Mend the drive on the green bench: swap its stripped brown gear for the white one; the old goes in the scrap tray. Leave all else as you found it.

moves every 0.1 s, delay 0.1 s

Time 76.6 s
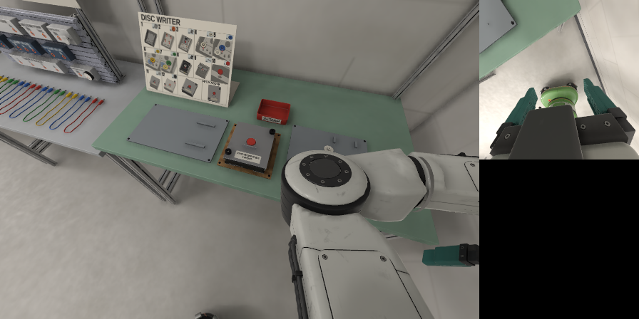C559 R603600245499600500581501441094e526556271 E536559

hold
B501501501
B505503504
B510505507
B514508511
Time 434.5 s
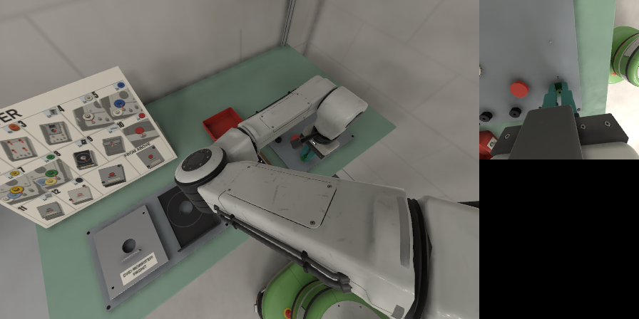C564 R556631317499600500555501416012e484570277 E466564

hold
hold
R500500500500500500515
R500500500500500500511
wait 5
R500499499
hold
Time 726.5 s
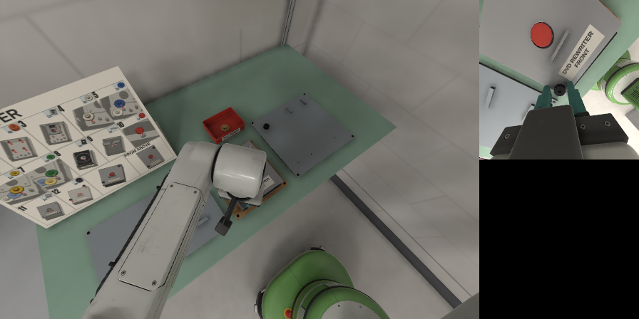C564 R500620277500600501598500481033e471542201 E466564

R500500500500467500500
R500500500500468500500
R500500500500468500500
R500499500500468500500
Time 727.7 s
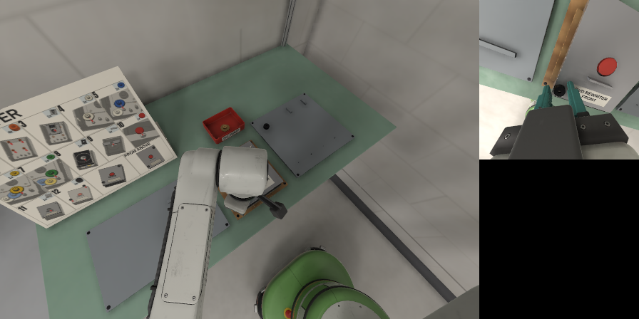C564 R499620278499600500536500593033e485567196 E466564

R500499500500468500500
R501499499500468500500
R500500500500468500500
R500500500500468500500
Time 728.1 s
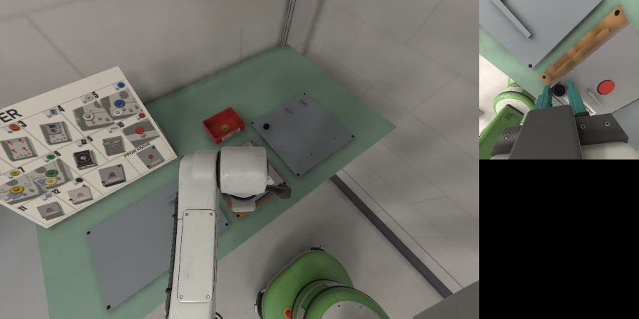C564 R499620278499600500490500600033e491575196 E466564

R500500500500468500500
R501500500500469500500
R501500501500469500500
R500500501500468500500
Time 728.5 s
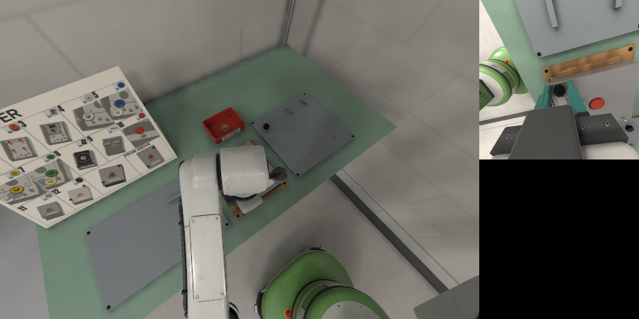C564 R499620278499600500447500585033e499584198 E466564

R500500500500468500500
R500500499500468501500
R500499499500468501500
R500499500500475500500
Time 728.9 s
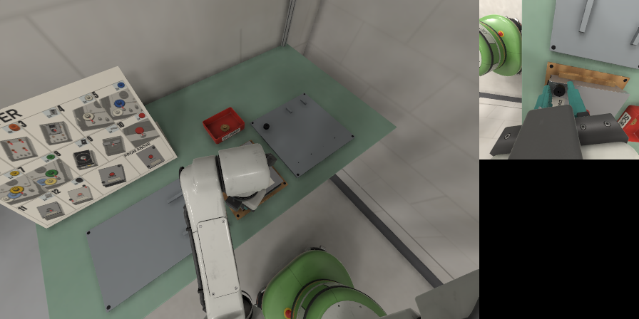C564 R499620278499600500414500552033e506591201 E466564

R500500500500487500500
hold
hold
hold
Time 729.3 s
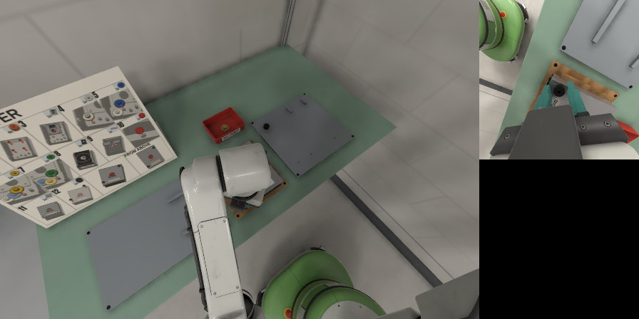C564 R499620278499600499405499531033e507591201 E466564

hold
hold
hold
R500499500500500500496
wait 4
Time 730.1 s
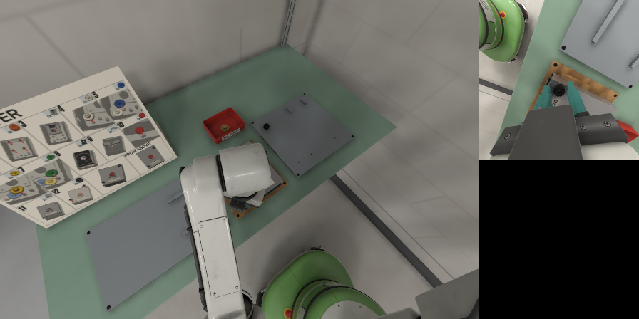C564 R499620278499600499405499531033e506591201 E466564

R500500500500500500496
hold
R500500500500500500496
hold
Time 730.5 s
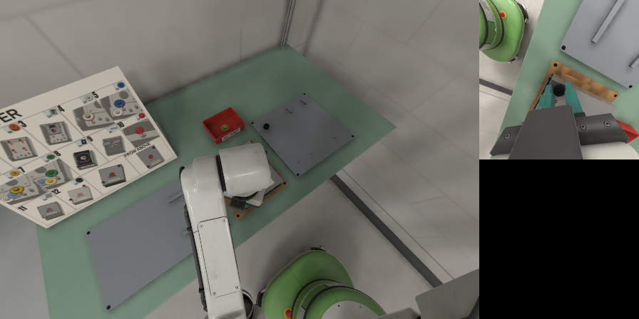C564 R499620278499600499405499531025e506591201 E466564

R500500500500500500496
hold
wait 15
R500500500500509500500
R500500501500525500500
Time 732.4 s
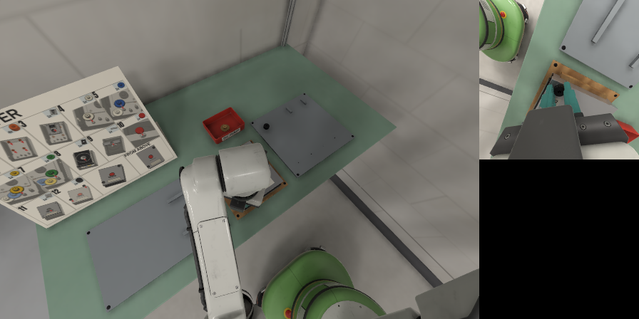C564 R499620278499600499405500532021e506591201 E466564

R500500501500537500500
R500500500499541500500
R500500500499542500500
R500500500500541500500
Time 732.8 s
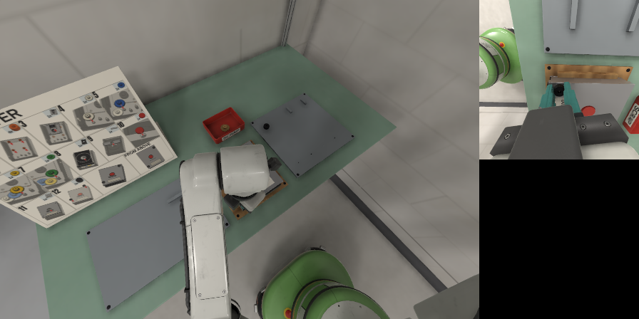C564 R499620278499600499433500575021e499584198 E466564

R501500500500541500500
R501500500500541500500
R501500501500542500500
R501500501500542500500
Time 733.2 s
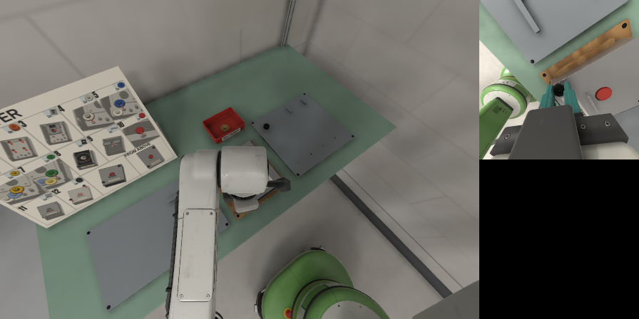C564 R499620278499600500487500599021e490574196 E466564

R501500501500541500500
R501500500500541500500
R500499500500542500500
R500499500500542500500
